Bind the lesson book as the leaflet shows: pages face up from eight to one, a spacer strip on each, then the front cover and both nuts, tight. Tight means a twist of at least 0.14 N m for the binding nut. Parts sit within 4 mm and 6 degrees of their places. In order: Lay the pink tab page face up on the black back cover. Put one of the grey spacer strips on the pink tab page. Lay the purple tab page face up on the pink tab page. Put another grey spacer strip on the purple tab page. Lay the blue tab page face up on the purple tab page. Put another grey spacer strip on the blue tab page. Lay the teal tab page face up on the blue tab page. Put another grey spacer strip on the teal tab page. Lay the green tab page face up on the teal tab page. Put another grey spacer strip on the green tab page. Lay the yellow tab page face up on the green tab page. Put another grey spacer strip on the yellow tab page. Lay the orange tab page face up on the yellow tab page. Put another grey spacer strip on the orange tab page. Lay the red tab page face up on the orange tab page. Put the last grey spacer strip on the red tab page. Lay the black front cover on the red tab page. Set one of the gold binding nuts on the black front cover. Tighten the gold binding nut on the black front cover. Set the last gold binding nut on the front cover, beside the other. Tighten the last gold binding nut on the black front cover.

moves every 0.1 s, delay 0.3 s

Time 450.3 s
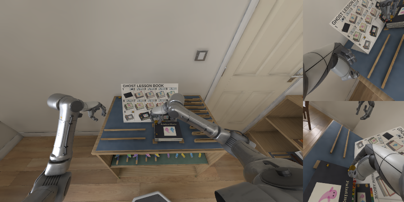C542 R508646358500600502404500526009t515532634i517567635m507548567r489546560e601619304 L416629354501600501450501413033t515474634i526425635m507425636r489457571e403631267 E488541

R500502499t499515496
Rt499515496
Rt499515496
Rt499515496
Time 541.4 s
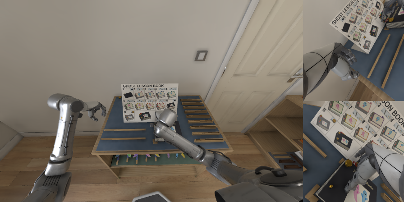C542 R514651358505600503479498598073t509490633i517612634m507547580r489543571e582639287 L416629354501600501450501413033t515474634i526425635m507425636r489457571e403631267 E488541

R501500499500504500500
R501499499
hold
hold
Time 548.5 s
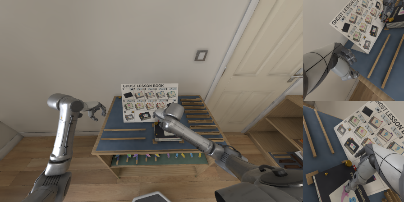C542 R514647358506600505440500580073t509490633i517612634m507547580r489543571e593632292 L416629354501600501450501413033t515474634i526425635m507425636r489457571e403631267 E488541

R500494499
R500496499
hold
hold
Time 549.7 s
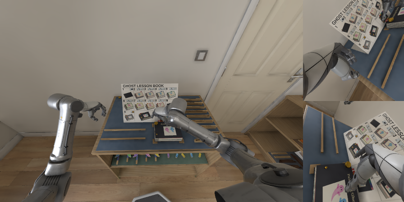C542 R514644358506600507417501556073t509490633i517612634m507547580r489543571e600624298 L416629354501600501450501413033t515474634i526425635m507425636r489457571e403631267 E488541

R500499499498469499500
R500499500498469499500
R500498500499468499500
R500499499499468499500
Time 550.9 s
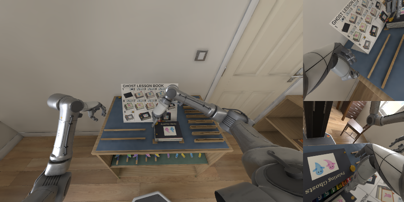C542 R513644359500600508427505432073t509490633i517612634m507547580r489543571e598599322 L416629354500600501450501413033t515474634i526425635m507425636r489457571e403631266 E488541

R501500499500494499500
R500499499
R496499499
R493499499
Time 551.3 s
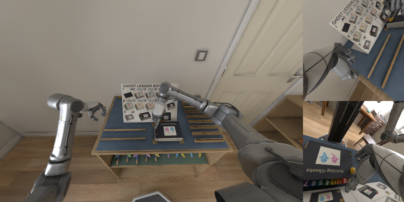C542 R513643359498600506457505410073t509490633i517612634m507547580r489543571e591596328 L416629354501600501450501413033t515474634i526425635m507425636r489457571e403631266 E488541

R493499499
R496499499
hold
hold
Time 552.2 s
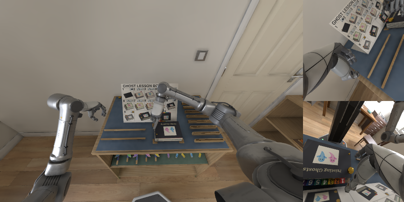C542 R511644359499600506458505409073t509490633i517612634m507547580r489543571e588596329 L416629354501600501450501413033t515474634i526425635m507425636r489457571e403631266 E488541

R499505499
R499505499
R499505499
R499505499
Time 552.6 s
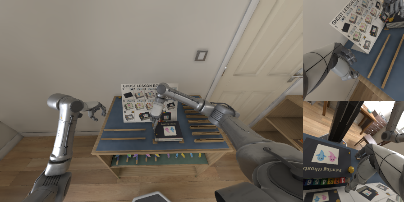C542 R510645359499600506458505409073t509490633i517612634m507547580r489543571e588597329 L416629354501600501450501413033t515474634i526425635m507425636r489457571e403631266 E488541

R499505499
R498505499
R498505500
R498505500
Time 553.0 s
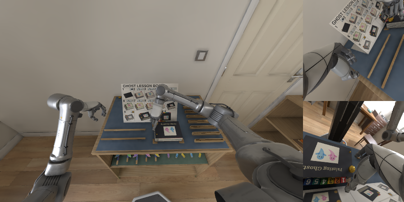C542 R510648359499600506458505409073t509490633i517612634m507547580r489543571e587598329 L416629354501600501450501413033t515474634i526425635m507425636r489457571e403631266 E488541

R499504500
hold
R500500499
hold
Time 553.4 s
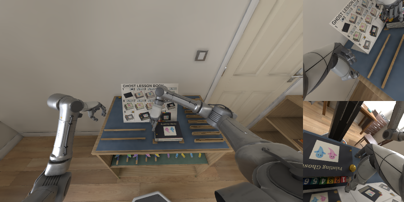C542 R509650359499600506458505409073t509490633i517612634m507547580r489543571e586599329 L416629354501600501450501413033t515474634i526425635m507425636r489457571e403631266 E488541

hold
Rt501506501i500497501
Rt501508501i499495501
hold
Rt501505500i500495500
Rt501504500i500495500
Rt501505500i500496500
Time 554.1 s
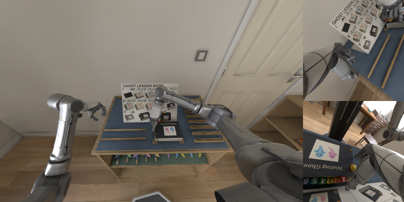C542 R509651359499600506458505409066t510495634i516609635m507547580r489543571e585599328 L416629354501600501450501413033t515474634i526425635m507425636r489457571e403631266 E488541

Rt501505500i500496500
Rt501505500i500496500
Rt501505500i500496500
Rt501505500i500496500
Rt501505500i500496500
Rt501505500i500496500
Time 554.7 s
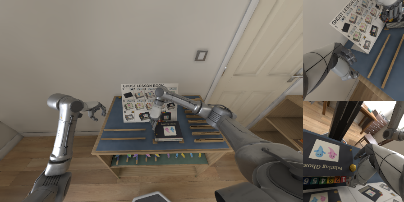C542 R509651359499600506458505409052t511505634i516599636m507547580r489543571e585599328 L416629354501600501450501413033t515474634i526425635m507425636r489457571e403631266 E488541

Rt501504500i500496500
Rt501504500i500496500
Rt501504500i500496500
Ri500495500
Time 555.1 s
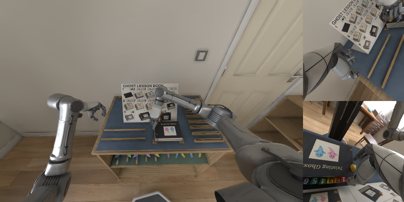C542 R509651359499600506458505409044t512510634i516595636m507547580r489543571e585599328 L416629354501600501450501413033t515474635i526425635m507425636r489457571e403631266 E488541

Ri500495500
Ri500495500
Rt500501500i500495500
Rt500502500i500495500
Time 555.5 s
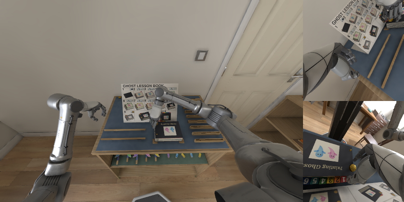C542 R509651359499600506458505409036t513516634i516589636m507547580r489543571e585599328 L416629354501600501450501413033t515474634i526425635m507425636r489457571e403631266 E488541

Ri500495500
Rt500503501i500494500
Rt500503501i500494500
Rt500504500i500494500
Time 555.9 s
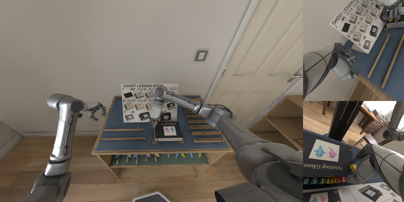C542 R509651359499600506458505409032t513517634i516582636m507547580r489543571e585599328 L416629354501600501450501413033t515474635i526425635m507425636r489457571e403631266 E488541

Rt501505500i501493500
Rt501505500i501492500
Rt501505500i501491499
Rt501505500i501490499
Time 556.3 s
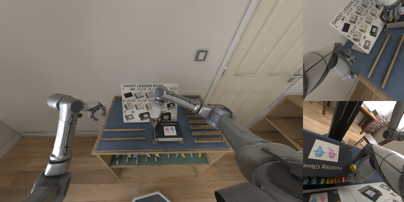C542 R509651359499600506458505409026t514520635i516579636m507547580r489543571e586599328 L416629354501600501450501413033t515474634i526425635m507425636r489457571e403631266 E488541

Rt501505500i501490499
R501499499t501505500i501490499
Rt501505500i502489499
Rt500500499i502488499
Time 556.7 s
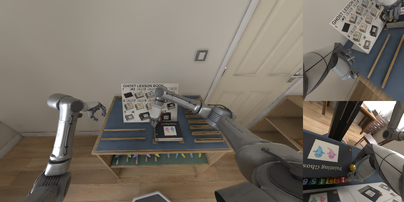C542 R508651359499600506458505409018t515527634i515575636m507547580r489543571e586599329 L416629354501600501450501413033t515474634i526425635m507425636r489457571e403631266 E488541

Rt500500499i502487498
R501500499i502486498
R501500499500500500500t500501500i502486498
Rt500501500i502486498
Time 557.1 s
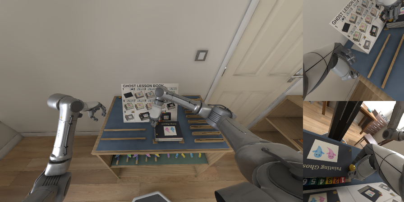C542 R508651359499600506458505409015t515529635i516572637m507547580r489543571e586599328 L416629354501600501450501413033t515474634i526425635m507425636r489457571e403631266 E488541

Rt500502500
R501499500t501507499i503486496m500500499r500500499
Rt501512498i503482494m500500496r500500497
Rt501515497i503479493r500500497
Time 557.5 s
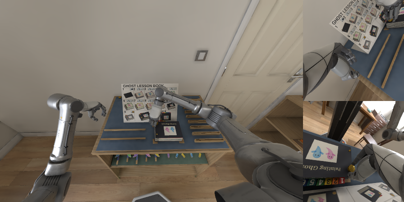C542 R508651359498600506458505410015t515526634i516568638m507547580r489543571e586599328 L416629354501600501450501413033t515474634i526425635m507425636r489457571e403631266 E488541

R502499499t501514496m500500497r500500497
R502499499500500500500t501515496i503479493m500500497r500500497
R501499498t501514496m500500497r500500497
Rt501514497m500500497r500500497
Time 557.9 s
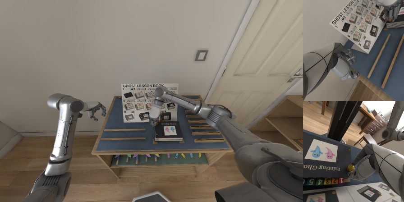C542 R508651359498600506457505410011t515528634i516565637m507547577r489543569e585599328 L416629354501600501450501413033t515474634i526425635m507425636r489457571e403631266 E488541

Rt501514497m500500497r500501497
R501499499t501515497m500500497r500501497
Rt501515497m500500497r500501497
Rt501515497m500500497r500501498
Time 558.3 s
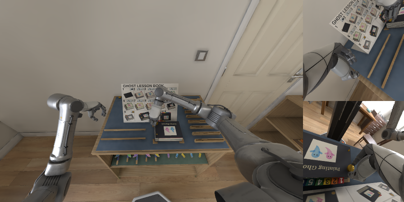C542 R507651359498600506457504410011t515528634i517563637m507548573r489544565e585599328 L416629354501600501450501413033t515474635i526425635m507425636r489457571e403631266 E488541

R501499499t501515496m500501497
Rt501515496r500502499
Rt501515496i503482494
R500499499t501515496
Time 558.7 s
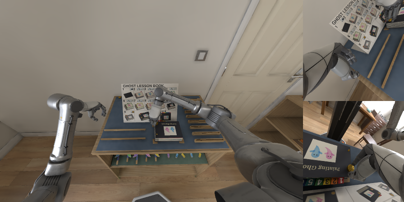C542 R507651359498600506457504410011t515528635i517563637m507548570r489545561e585599328 L416629354501600501450501413033t515474634i526425635m507425636r489457571e403631266 E488541

Rt501515496
Rt501513497i503484495
Rt501511497i502486495
Rt501510498i502487496
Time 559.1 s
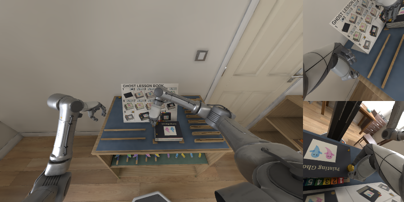C542 R507651359498600506457504410011t515528634i517562637m507549568r489547560e585599329 L416629354501600501450501413033t515474634i526425635m507425636r489457571e403631266 E488541

Rt501508499i502489497m500500501
Rt501508499r500499501
Rm500499502r500499502
Rt501508498m500499502r500499502
Rt501508498r500499502
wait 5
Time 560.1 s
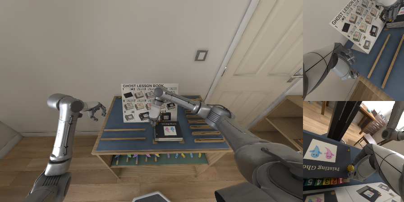C542 R507651359498600506457504410011t515527634i517562637m507548570r489545563e584599329 L416629354501600501450501413033t515474635i526425635m507425636r489457571e403631266 E488541

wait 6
R500499499
hold
hold
hold
hold
R500499500500506501500
R500499501501522501500
R501499501501535501500t501509498m500500501
R502500501501541501500t501510498i501489496
R502500501501542502500t501512498i502488496m500500499r500501499
R503499501501543502500t501513497i502487495m500501498r500501498
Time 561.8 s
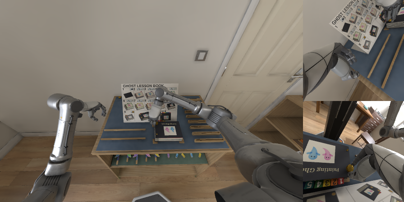C542 R506651359498600506447504416010t515528634i518561637m507548570r489545563e587601327 L416629354501600501450501413033t515474635i526425635m507425636r489457571e403631266 E488541

R503499500502542502500t501514497i502485495m500501497
R503499500502539502500t501515496i502484494
R503499499501536502500t501514496r500501499
R500499499500500500500t501513497
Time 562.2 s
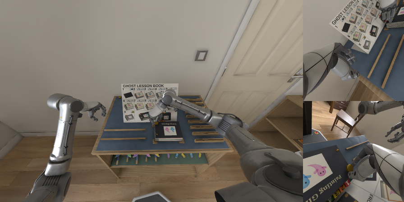C542 R507651360501600507409504459010t515528634i517561636m507548570r489546562e597607318 L416629354501600501450501413033t515474635i526425635m507425636r489457571e403631266 E488541

Rt501513497i503483494
Rt501513497
Rt501512497
Rt500512497
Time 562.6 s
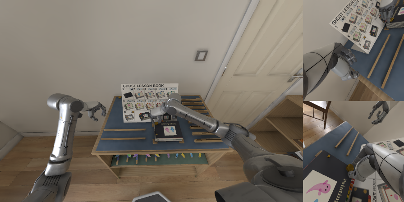C542 R508651361503600507400502501009t515530634i517561637m507549568r489547561e601611311 L416629354501600501450501413033t515474634i526425635m507425636r489457571e403631266 E488541

R500499498t500512497i502486495
R500499499t500506499i501493498
Rt500499500i500501500
hold
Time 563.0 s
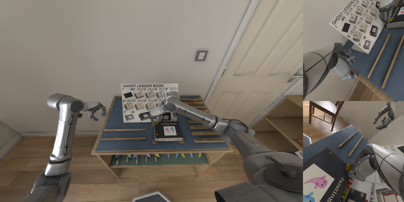C542 R507650361502600508401503486008t515530634i517560636m507549568r489547560e601609313 L416629354501600501450501413033t515474634i526425635m507425636r489457571e403631266 E488541

hold
Rt500499500i500500499
Ri500501500
Rt499495500i499506500m500500501r500499501
Rt499493500i499513499m500498504r500498505
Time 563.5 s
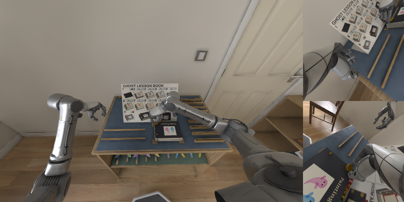C542 R507650361502600508401503486010t515529634i517562636m507549568r489547560e601609314 L416629354501600501450501413033t515474634i526425635m507425636r489457571e403631266 E488541

Rt498491500i499515499m500497506r500497507
Rt499490500i500513500m499500505r500498507
Rt498490500i500511500m499500507r500499505
Rt498489500i500510500m500501506r500500503
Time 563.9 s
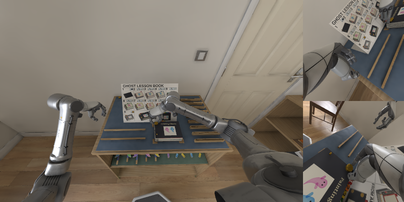C542 R507650361502600508401503486018t514524634i516568636m507548570r489546562e601609314 L416629354501600501450501413033t515474634i526425635m507425636r489457571e403631266 E488541

Rt498489500i500510500r500500502
Rt498489500i500510500m500500502
Rt498490499i500510500
Rt498490499i500511500
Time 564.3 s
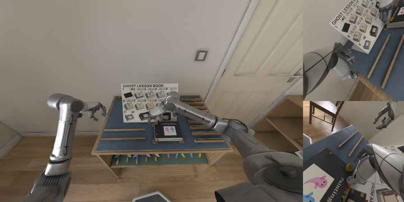C542 R507650361502600508401503486041t512509634i516586636m507547579r489544570e601609314 L416629354501600501450501413033t515474635i526425635m507425636r489457571e403631266 E488541

Rt498490499i500511500
Rt499492499i500510500
Ri500509498
Ri500506499
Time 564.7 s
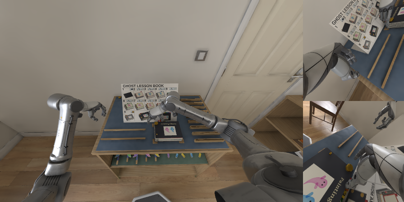C542 R507650361502600508401503486062t510496634i516601636m507547580r489544571e601609314 L416629354501600501450501413033t515474634i526425635m507425636r489457571e403631266 E488541

hold
hold
hold
hold
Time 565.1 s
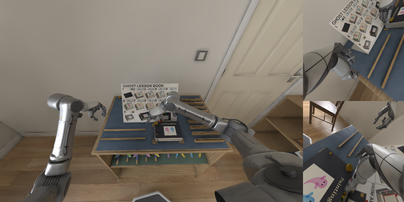C542 R507650361502600508401503486073t509490633i516612634m507547580r489544571e601609314 L416629354501600501450501413033t515474634i526425635m507425636r489457571e403631266 E488541

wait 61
R501496498
R502494497
R502493497
R502493497
R501493497
R501493497
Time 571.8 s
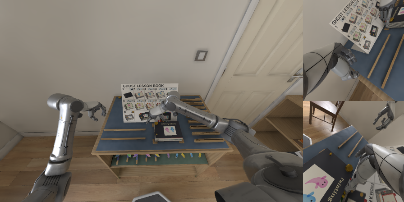C542 R507649361502600508401503486073t509490633i516612634m507547580r489544571e601609314 L416629354501600501450501413033t515474634i526425635m507425636r489457571e403631266 E488541

R501493497
R502493497
R502493497
R502494497
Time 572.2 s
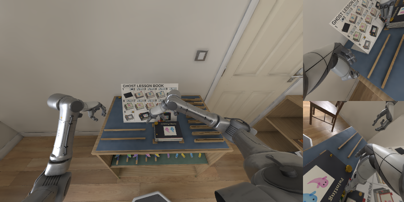C542 R508647360502600508401503486073t509490633i516612634m507547580r489544571e602608314 L416629354501600501450501413033t515474635i526425635m507425636r489457571e403631266 E488541

R502494497
R502494497
R501495498
hold
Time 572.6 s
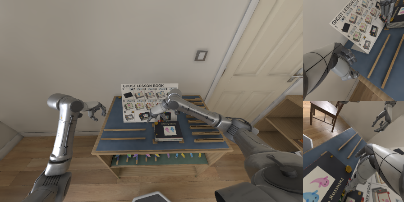C542 R509644359502600508401503486073t509490633i516612634m507547580r489544571e603607314 L416629354501600501450501413033t515474634i526425635m507425636r489457571e403631266 E488541

hold
hold
R500499499500493500500
R500499499500481499500
R500499499500471499500
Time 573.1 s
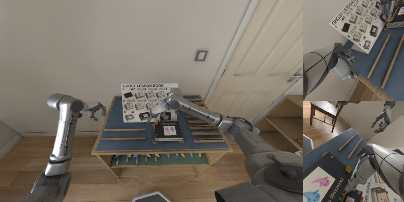C542 R509643359502600508401503486073t509490633i516612634m507547580r489544571e604606314 L416629354501600501450501413033t515474634i526425635m507425636r489457571e403631266 E488541

R500499500499468499500
R500499499499467499500
R500499499499467499500
R500499498499474499500
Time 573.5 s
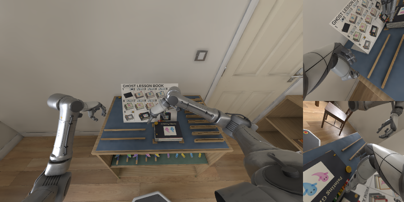C542 R509643359502600509405504470073t509490633i516612634m507547580r489544571e602602318 L416629354501600501450501413033t515474634i526425635m507425636r489457571e403631267 E488541

R500499499499487499500
hold
R500499498
hold
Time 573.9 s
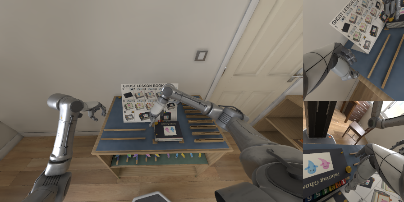C542 R509643359498600508431504428073t509490633i516612634m507547580r489544571e595597325 L416629354501600501450501413033t515474634i526425635m507425636r489457571e403631266 E488541

hold
hold
hold
R501500499
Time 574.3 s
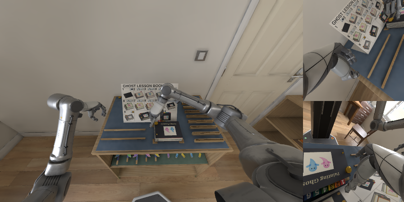C542 R509643359499600507433504426073t509490633i516612634m507547580r489544571e594597326 L416629354501600501450501413033t515474634i526425635m507425636r489457571e403631266 E488541

R501503499
R501505499
R500505499
R500505499
R500505499
R501505499
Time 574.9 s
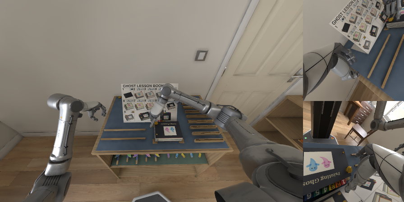C542 R509644359499600507433504426073t509490633i516612634m507547580r489544571e594598326 L416629354501600501450501413033t515474634i526425635m507425636r489457571e403631266 E488541

R501505499
R501506500
R500506500
R500505499
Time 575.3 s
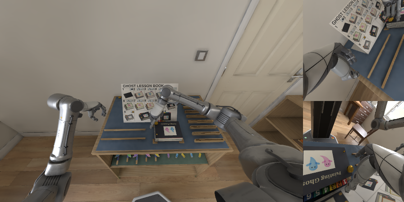C542 R509647359499600507433504426073t509490633i516612634m507547580r489544571e594599325 L416629354501600501450501413033t515474634i526425635m507425636r489457571e403631266 E488541

R500505499
R501503499
R501501499
hold
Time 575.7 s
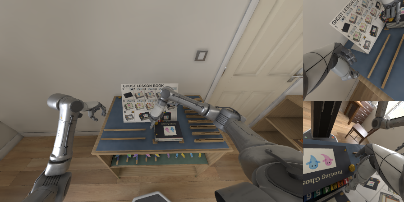C542 R509649359499600507433504426073t509490633i516612634m507547580r489544571e593600325 L416629354501600501450501413033t515474634i526425635m507425636r489457571e403631266 E488541

hold
Rt501506501i500492501
Rt501508501i500491501
Ri500492501
Rt501504500i500494500
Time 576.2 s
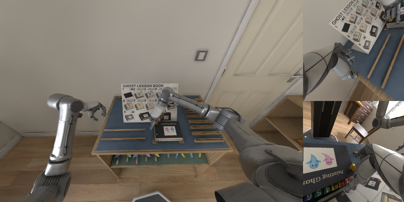C542 R509651359499600507433504426073t509490633i516612634m507547580r489544571e593600324 L416629354501600501450501413033t515474634i526425635m507425636r489457571e403631266 E488541

Rt501504500i500495500
Rt501504500i500495500
Rt501504500i500495500
Rt501504500i500495500
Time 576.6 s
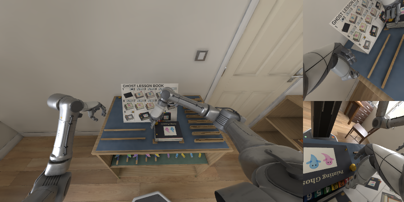C542 R509651359499600507433504426057t510500634i516599635m507547580r489544571e593600324 L416629354501600501450501413033t515474634i526425635m507425636r489457571e403631266 E488541

Rt501504500i500495500
Rt501505500i500495500
Rt501505500i500495500
Rt501505500i500495500
Rt501504500i500495500
